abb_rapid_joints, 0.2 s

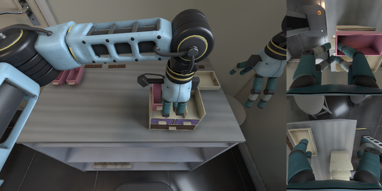R joints 86 75 -72 111 -86 104 39, 427 -345 178, 0 0 -100, -100 5 0, 112, tips 19 -71 129, 19 71 129, -19 71 129, -19 -71 129. L joints 97 3 -82 98 -81 97 93, 344 -80 181, 0 0 -100, 100 -4 0, 9, tips 19 11 130, 19 -14 130, -19 -3 129, -19 7 129. Torso joints 624. Base. Head 0 53. Camera 128 -2 526, 60 0 -80, 0 -100 0
T_ROB_R: MoveAbsJ [86.4,74.9,-72.0,110.6,-86.2,103.7,38.7], vmax, fine, tool0;
T_ROB_R: g_MoveTo 111.7;
T_ROB_R: Set_thumb [18.6,-70.8,128.6];
T_ROB_R: Set_index [18.6,71.2,128.8];
T_ROB_R: Set_middle [-18.6,70.7,128.8];
T_ROB_R: Set_ring [-18.6,-70.8,128.8];
T_ROB_L: MoveAbsJ [97.3,3.3,-82.2,97.8,-81.5,97.2,93.0], vmax, fine, tool0;
T_ROB_L: g_MoveTo 8.6;
T_ROB_L: Set_thumb [19.0,11.0,130.2];
T_ROB_L: Set_index [18.6,-13.8,130.4];
T_ROB_L: Set_middle [-18.6,-3.4,128.9];
T_ROB_L: Set_ring [-18.6,7.1,129.3];
Set_torso [623.8];
Set_base [0.0,0.0,0.0];
Set_head [-0.1,52.7];

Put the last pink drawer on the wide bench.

T_ROB_R: MoveAbsJ [86.4,74.8,-72.0,110.6,-86.2,103.7,38.7], vmax, fine, tool0;
T_ROB_R: Set_thumb [18.6,-71.2,128.4];
T_ROB_R: Set_index [18.6,71.8,128.1];
T_ROB_R: Set_middle [-18.6,70.8,128.5];
T_ROB_R: Set_ring [-18.6,-70.7,128.9];
T_ROB_L: MoveAbsJ [98.3,6.6,-80.6,99.5,-80.0,98.9,91.8], vmax, fine, tool0;
T_ROB_L: g_MoveTo 0.0;
T_ROB_L: Set_thumb [18.9,-2.2,123.9];
T_ROB_L: Set_index [18.6,8.0,120.0];
T_ROB_L: Set_middle [-18.6,13.0,118.9];
T_ROB_L: Set_ring [-18.6,-10.2,119.4];
Set_base [-0.1,0.1,0.0];
